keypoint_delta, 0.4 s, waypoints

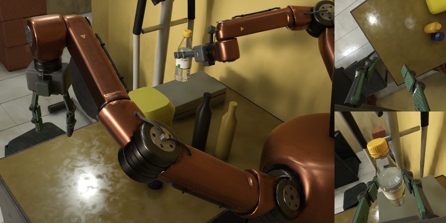R 137 733 1430, -48 47 75, 84 0 54, 61. L -242 663 821, 0 100 0, 100 0 -9, 70. Camera 989, 5 58 81, 100 -9 0

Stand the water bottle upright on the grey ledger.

R504536504504500502491501495 L501499500498501500498500500
